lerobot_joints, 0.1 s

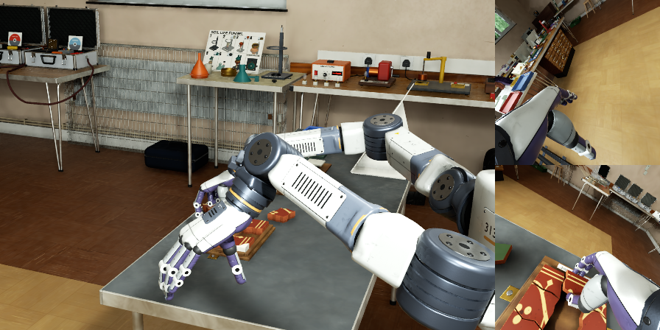R joints 29 98 -42 74 97 -41 23, 468 -720 54, 12 15 -98, 78 -62 0, 38, tips 15 20 124, 24 73 125, 6 74 125, -10 43 56, -22 42 51. L joints 105 2 -84 72 -112 88 -111, 619 -89 218, 0 0 -100, -100 0 0, 96, tips 15 12 123, 21 -106 124, 4 -106 125, -13 -107 122, -28 -104 102. Torso joints 521. Base. Camera 796 766 688, -26 -92 -30, -96 27 2
{"right_j1.pos": 29.3, "right_j2.pos": 97.7, "right_j3.pos": -42.2, "right_j4.pos": 74.4, "right_j5.pos": 96.8, "right_j6.pos": -41.4, "right_j7.pos": 22.7, "right_grip.pos": 39, "right_thumb_x.pos": 15.3, "right_thumb_y.pos": 20.4, "right_thumb_z.pos": 124.0, "right_index_x.pos": 23.8, "right_index_y.pos": 72.8, "right_index_z.pos": 125.3, "right_middle_x.pos": 6.4, "right_middle_y.pos": 73.6, "right_middle_z.pos": 125.2, "right_ring_x.pos": -10.0, "right_ring_y.pos": 43.3, "right_ring_z.pos": 55.7, "right_little_x.pos": -21.9, "right_little_y.pos": 42.1, "right_little_z.pos": 50.9, "left_j1.pos": 105.0, "left_j2.pos": 2.3, "left_j3.pos": -84.3, "left_j4.pos": 72.3, "left_j5.pos": -112.4, "left_j6.pos": 87.7, "left_j7.pos": -110.6, "left_grip.pos": 100, "left_thumb_x.pos": 15.0, "left_thumb_y.pos": 12.0, "left_thumb_z.pos": 123.1, "left_index_x.pos": 21.1, "left_index_y.pos": -105.7, "left_index_z.pos": 124.2, "left_middle_x.pos": 4.0, "left_middle_y.pos": -106.2, "left_middle_z.pos": 125.3, "left_ring_x.pos": -12.6, "left_ring_y.pos": -106.9, "left_ring_z.pos": 121.5, "left_little_x.pos": -28.2, "left_little_y.pos": -104.4, "left_little_z.pos": 102.2, "t1.pos": 520.8, "forward.pos": 0.0, "left.pos": 0.0, "turn_left.pos": 0.0}

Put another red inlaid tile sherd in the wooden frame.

{"right_j1.pos": 29.1, "right_j2.pos": 97.7, "right_j3.pos": -42.8, "right_j4.pos": 74.4, "right_j5.pos": 97.1, "right_j6.pos": -40.8, "right_j7.pos": 22.6, "right_grip.pos": 24, "right_thumb_x.pos": 17.2, "right_thumb_y.pos": 41.3, "right_thumb_z.pos": 119.0, "right_index_x.pos": 22.7, "right_index_y.pos": 62.4, "right_index_z.pos": 123.3, "right_middle_x.pos": 5.5, "right_middle_y.pos": 62.1, "right_middle_z.pos": 122.0, "right_ring_x.pos": -10.2, "right_ring_y.pos": 43.6, "right_ring_z.pos": 55.5, "right_little_x.pos": -21.4, "right_little_y.pos": 41.6, "right_little_z.pos": 51.3, "left_j1.pos": 105.0, "left_j2.pos": 2.3, "left_j3.pos": -84.3, "left_j4.pos": 72.4, "left_j5.pos": -112.4, "left_j6.pos": 87.7, "left_j7.pos": -110.6, "left_grip.pos": 100, "left_thumb_x.pos": 15.0, "left_thumb_y.pos": 12.0, "left_thumb_z.pos": 123.1, "left_index_x.pos": 21.1, "left_index_y.pos": -105.7, "left_index_z.pos": 124.2, "left_middle_x.pos": 4.0, "left_middle_y.pos": -106.2, "left_middle_z.pos": 125.3, "left_ring_x.pos": -12.6, "left_ring_y.pos": -106.9, "left_ring_z.pos": 121.5, "left_little_x.pos": -28.2, "left_little_y.pos": -104.4, "left_little_z.pos": 102.2, "t1.pos": 520.8, "forward.pos": 0.0, "left.pos": 0.0, "turn_left.pos": 0.0}
